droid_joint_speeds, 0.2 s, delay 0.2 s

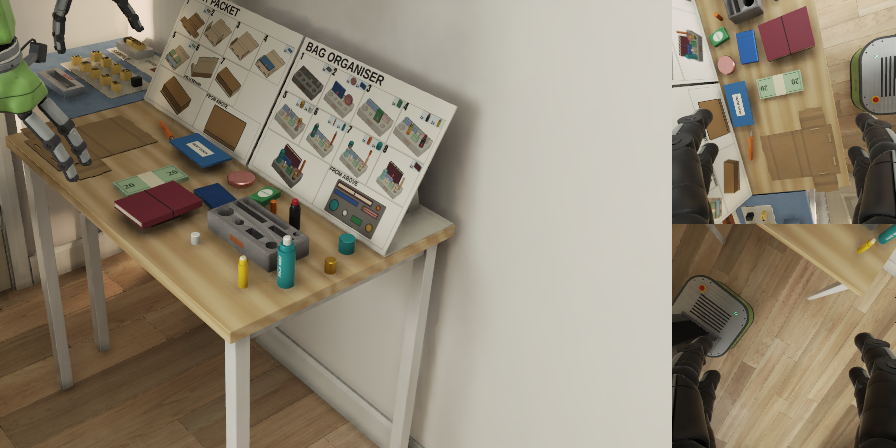R joints 45 -40 64 97 116 164 116, 307 -364 307, 15 8 -99, 65 -76 4, 126, tips 18 -74 147, 18 74 147, -18 74 147, -18 -74 147. L joints -12 19 18 85 133 144 131, 565 60 307, 15 -20 -97, -98 13 -18, 126, tips 18 74 147, 18 -74 147, -18 -74 147, -18 74 147. Torso joints 845. Base. Camera 47 -1448 878, 50 68 -53, 83 -56 6

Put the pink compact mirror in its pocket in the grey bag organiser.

[-0.02, -0.07, 0.02, 0.07, -0.01, 0.01, 0.01, 0.00, 0.000, 0.000, 0.000, 0.000, 0.000, 0.000, 0.000, 0.000, 0.000, 0.000, 0.000, 0.000, 0.03, -0.04, 0.03, 0.04, -0.01, 0.04, -0.05, 0.00, 0.000, 0.000, 0.000, 0.000, 0.000, 0.000, 0.000, 0.000, 0.000, 0.000, 0.000, 0.000, 0.000, 0.183, -0.187, -0.01]
